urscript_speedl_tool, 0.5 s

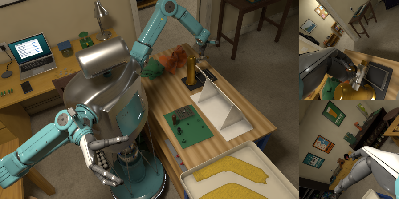R -145 581 318, 99 0 -16, -15 29 -94, 96, tips 15 -12 123, 21 106 124, 4 106 125. L 240 972 1285, 0 100 0, -6 0 -100, 17, tips 15 -30 124, 24 -60 126, 6 -63 126. Base. Camera 1223, -8 73 68, 99 11 0

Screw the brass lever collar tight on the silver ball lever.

speedl(in_tool([0.000, 0.000, 0.000, 0.00, 0.00, 0.00]), a=5) # right
rq_move(0) # right
set_thumb([0.000, 0.000, 0.000]) # right
set_index([0.000, 0.000, 0.000]) # right
set_middle([0.000, 0.000, 0.000]) # right
speedl(in_tool([-0.001, 0.000, 0.000, 0.00, 0.00, 0.63]), a=5) # left
rq_move(255) # left
set_thumb([0.004, -0.037, -0.013]) # left
set_index([-0.002, 0.015, -0.007]) # left
set_middle([-0.001, 0.018, -0.008]) # left
set_base([0.000, 0.000, 0.000])
